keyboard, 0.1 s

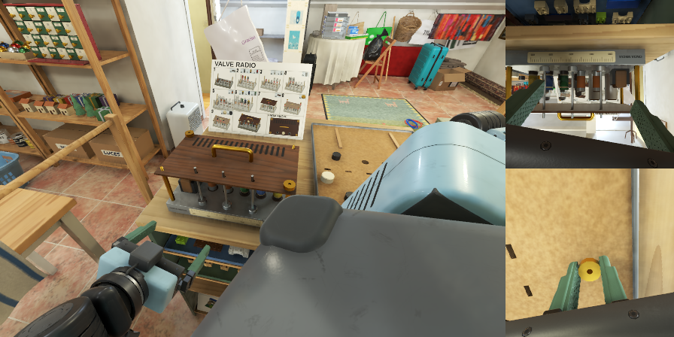R 480 434 406, 0 100 0, -10 0 -100, 25. L -148 371 226, 21 45 87, -92 -20 33, 110. Base. Head -55 40. Camera 1326, 0 64 77, 100 0 0

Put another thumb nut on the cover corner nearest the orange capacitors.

R> a1 r12 x6
